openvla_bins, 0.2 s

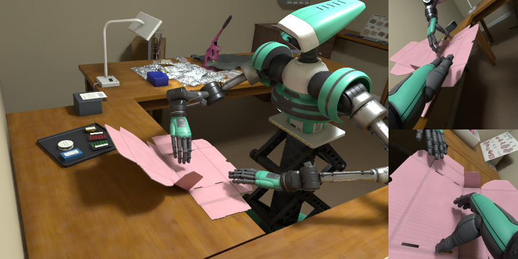R -41 86 1279, -8 89 45, 25 46 -85, 96, tips 21 -11 124, 21 106 124, 4 107 125, -13 108 121, -29 103 103. L 209 225 1163, -36 73 58, 77 58 -25, 30, tips 55 -104 74, 27 -143 97, 5 -153 102, -18 -145 97, -40 -123 85. Base. Camera 1525, 8 -89 -46

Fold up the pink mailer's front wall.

130 131 131 129 120 124 247 125 133 130 128 123 130 128 125 128 128 124 128 128 126 130 133 125 139 129 128 128 78 128 128 128 128 128 128 128 128 128 128 128 128 128 128 128 128 128 128
